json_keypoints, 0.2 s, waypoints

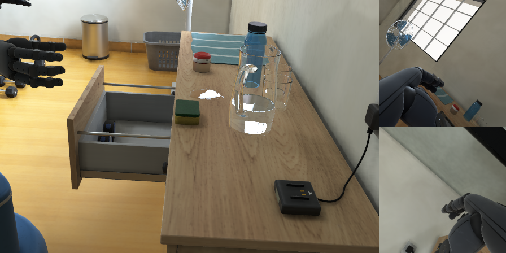R 117 -587 1042, 84 -54 -1, -54 -84 3, 96, tips 17 -13 122, 29 106 124, 6 107 125, -18 107 121. L 323 70 1011, 31 -94 -13, -94 -29 -18, 96, tips 17 13 122, 29 -106 124, 6 -107 125, -18 -107 121. Camera -276 -1326 1311, 65 62 -45, 71 -70 6
{"right": {"points": [16.0, -521.9, 1043.7, 148.3, -538.1, 1040.3, 85.6, -635.6, 1044.2], "thumb": [16.8, -12.6, 122.0], "index": [29.1, 105.9, 123.5], "middle": [5.6, 106.9, 124.6], "ring": [-18.0, 106.8, 121.1]}, "left": {"points": [285.4, 183.0, 1026.8, 268.4, 53.5, 1000.3, 377.5, 86.7, 1021.7], "thumb": [16.8, 12.6, 122.0], "index": [29.1, -105.9, 123.5], "middle": [5.6, -106.9, 124.6], "ring": [-18.0, -107.0, 121.0]}}

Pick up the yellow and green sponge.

{"right": {"points": [15.9, -521.5, 1043.6, 148.1, -537.7, 1040.1, 85.4, -635.2, 1044.1]}, "left": {"points": [285.3, 183.4, 1027.0, 268.2, 53.9, 1000.5, 377.3, 87.1, 1021.9]}}
